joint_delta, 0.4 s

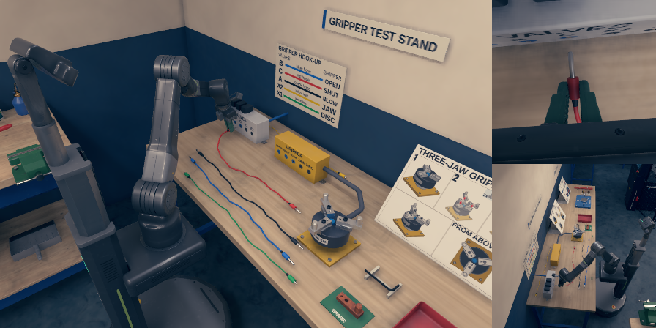R joints -41 45 71 -9 56 45, 587 327 914, 21 0 -98, 0 -100 0, 13. Torso joints 405. Base. Camera -210 -913 1764, 47 66 -59, 81 -59 -2

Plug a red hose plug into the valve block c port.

R506510482502507492488 B500500500
